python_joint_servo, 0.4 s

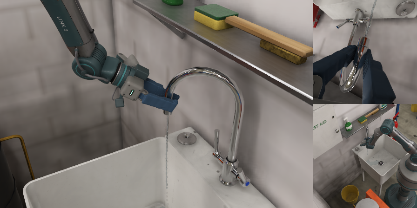R joints -23 46 112 64 -49 -22, 683 90 1099, 77 -41 -49, 47 88 0, 21. Torso joints 380. Camera 281 -552 1576, 40 74 -54, 88 -48 0
arm.servo_j([-0.398, 0.808, 1.960, 1.110, -0.855, -0.381])
arm.gripper.move(0.021)
torso.move(0.380)

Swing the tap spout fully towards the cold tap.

arm.servo_j([-0.175, 0.701, 2.277, 0.419, -0.901, -0.075])
arm.gripper.move(0.009)
